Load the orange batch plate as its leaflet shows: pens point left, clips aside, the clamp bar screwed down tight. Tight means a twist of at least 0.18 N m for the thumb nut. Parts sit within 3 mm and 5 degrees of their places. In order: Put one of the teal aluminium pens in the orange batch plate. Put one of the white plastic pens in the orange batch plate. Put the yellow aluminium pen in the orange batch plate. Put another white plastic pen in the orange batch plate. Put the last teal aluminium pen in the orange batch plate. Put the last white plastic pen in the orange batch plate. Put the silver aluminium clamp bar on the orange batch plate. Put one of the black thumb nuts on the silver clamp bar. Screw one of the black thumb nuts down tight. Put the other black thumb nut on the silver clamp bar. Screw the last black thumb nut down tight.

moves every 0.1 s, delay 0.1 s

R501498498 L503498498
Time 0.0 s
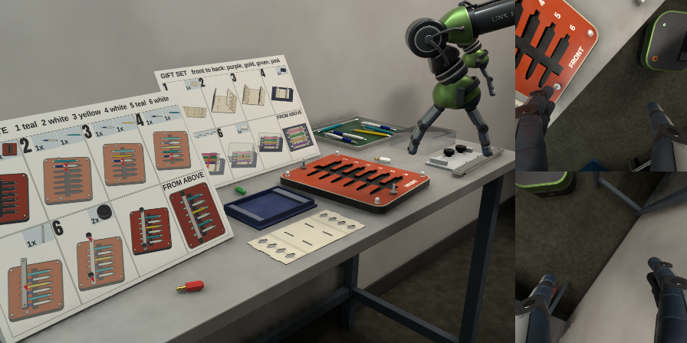C521 R694596704500600500402500519126t500425646i512574647m488574647e721507640 L600585500500600500598500481126t500575645i512426647m488426647e661494489

B501502498
B503509493
B506518485
B509527477
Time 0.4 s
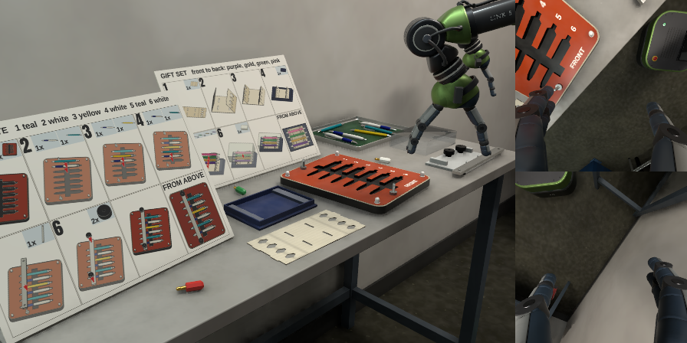C521 R695596703500600500402500520126t500425646i512574647m488574647e721507640 L599584501500600500598500480126t500575645i512426647m488426647e660493489

L501500496 B512535470
B516543463
B519550457
B521556451
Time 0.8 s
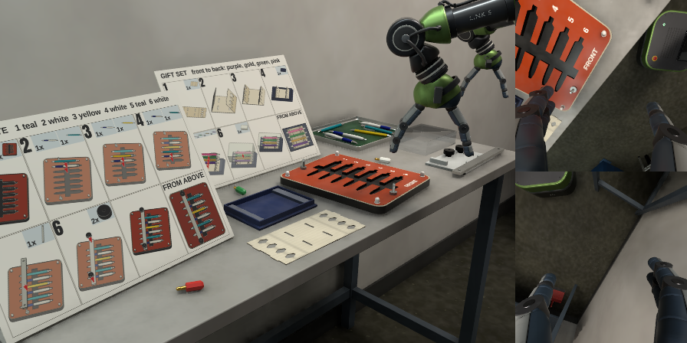C521 R703596695500600500404500529126t500425646i512574647m488574647e724507630 L589585502500600500596500471126t500575645i512426647m488426647e649493485

R501499499 B522560447
B524564444
B526567442
B527569440
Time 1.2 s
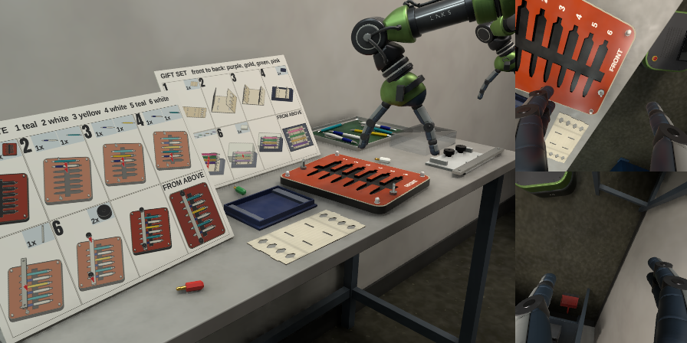C521 R716596680500600500410500543126t500425646i512574647m488574647e726506614 L573585508500600500590500457126t500575645i512426647m488426647e631493482

B527568439
B526567441
B525566443
B524563446
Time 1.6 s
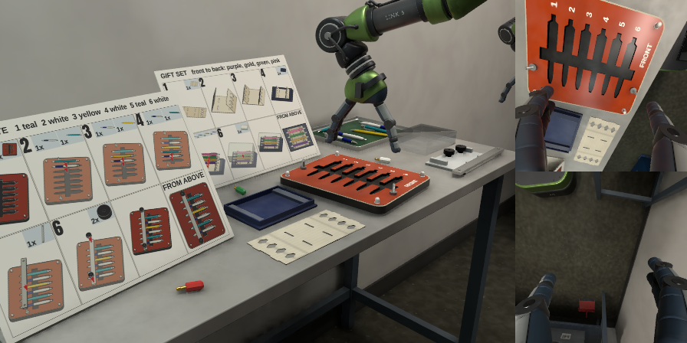C521 R726596662500600500419500558126t500425646i512574647m488574647e725506596 L555585516500600500581500442126t500575645i512426647m488426647e608493481

B522558449
B519552454
B517545460
B514538467
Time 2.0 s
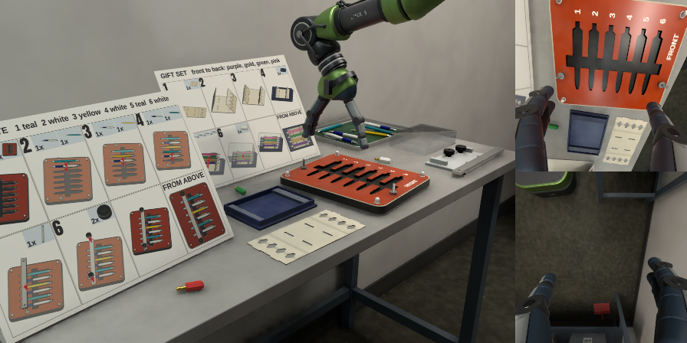C521 R732596645500600500428500569126t500425646i512574647m488574647e721506579 L543585525500600500572500431126t500575645i512426647m488426647e590493483

B511530474
B507522481
B504513488
hold
